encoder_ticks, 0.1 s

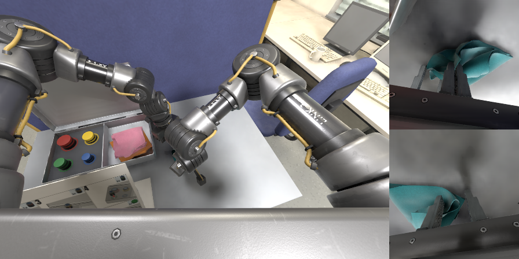R joints 88 -13 -116 119 -69 -34 169, 348 54 19, 28 21 -94, -77 63 -8, 39. L joints 97 19 -123 108 -42 13 48, 418 75 46, -25 -29 -92, 76 -65 0, 2. Torso joints 718. Base. Head 0 56. Camera 121 0 602, 56 0 -83, 0 -100 0
3054,1905,732,3406,1261,1660,3965,39,3154,2260,653,3282,1566,2193,2595,2,718,0,0,2048,2047,2687

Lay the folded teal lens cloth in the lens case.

3056,1904,730,3404,1257,1661,3965,33,3154,2260,653,3282,1565,2194,2595,0,718,0,0,2048,2047,2687
